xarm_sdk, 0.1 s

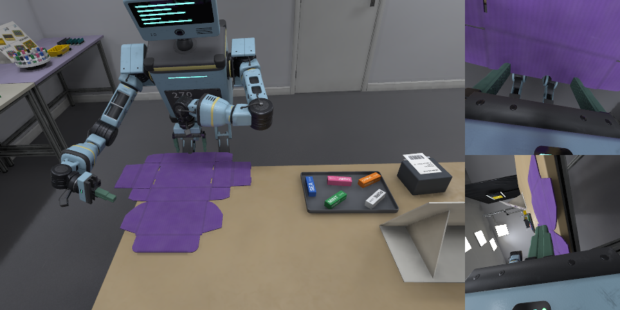R 656 -233 55, 26 92 -29, -4 -29 -96, 0. L 341 5 39, 1 0 -100, -1 -100 0, 110. Base. Camera 1389 281 782, -80 -7 -60, -4 100 -6
right.set_servo_cartesian([656.0, -232.6, 55.3, -107.0, -2.5, -14.9])
right.set_gripper_position(0)
left.set_servo_cartesian([341.1, 4.9, 39.2, -180.0, -0.5, -0.5])
left.set_gripper_position(849)
base.move(0.0, 0.0, 0.0)

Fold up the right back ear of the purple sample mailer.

right.set_servo_cartesian([659.4, -228.6, 53.2, -105.4, -0.3, -13.0])
left.set_gripper_position(850)
base.move(0.0, 0.1, 0.0)
